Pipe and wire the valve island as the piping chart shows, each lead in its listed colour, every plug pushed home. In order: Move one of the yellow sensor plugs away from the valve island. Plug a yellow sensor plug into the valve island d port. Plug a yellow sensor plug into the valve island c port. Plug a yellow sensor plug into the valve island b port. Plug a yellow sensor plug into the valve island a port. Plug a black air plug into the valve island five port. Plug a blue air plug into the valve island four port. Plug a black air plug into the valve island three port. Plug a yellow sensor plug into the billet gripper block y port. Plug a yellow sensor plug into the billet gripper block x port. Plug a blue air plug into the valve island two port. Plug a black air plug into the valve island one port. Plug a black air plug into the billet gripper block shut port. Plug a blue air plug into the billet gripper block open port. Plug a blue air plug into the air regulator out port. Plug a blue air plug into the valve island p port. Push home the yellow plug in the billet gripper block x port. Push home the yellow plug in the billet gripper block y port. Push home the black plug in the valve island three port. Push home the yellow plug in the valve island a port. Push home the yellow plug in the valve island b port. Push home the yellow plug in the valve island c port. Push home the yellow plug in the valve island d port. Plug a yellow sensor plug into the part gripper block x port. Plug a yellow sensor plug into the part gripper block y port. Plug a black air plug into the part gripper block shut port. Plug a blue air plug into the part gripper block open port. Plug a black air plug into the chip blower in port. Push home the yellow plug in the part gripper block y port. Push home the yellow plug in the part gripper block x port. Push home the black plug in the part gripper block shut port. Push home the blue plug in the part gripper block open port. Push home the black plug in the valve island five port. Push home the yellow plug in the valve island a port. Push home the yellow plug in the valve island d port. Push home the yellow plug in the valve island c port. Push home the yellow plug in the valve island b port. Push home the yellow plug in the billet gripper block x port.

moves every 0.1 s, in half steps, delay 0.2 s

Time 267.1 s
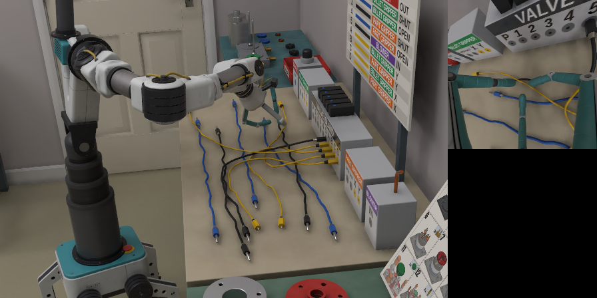C527 R532711703551576540468560426030t500479667i518511667m481511668e456640591

R472514546496462517500
R471514543496462517500
R470514545496462517500
R471514543498464518500
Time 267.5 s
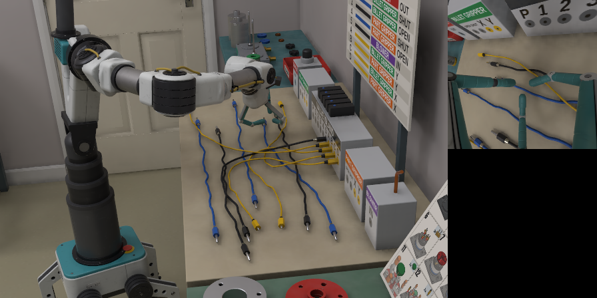C527 R526714711533582547480555419030t500479667i518511667m481511668e461638595

R473512540497468515500
R478510533498472513500
R483504525499478509500
R486502517498486506500
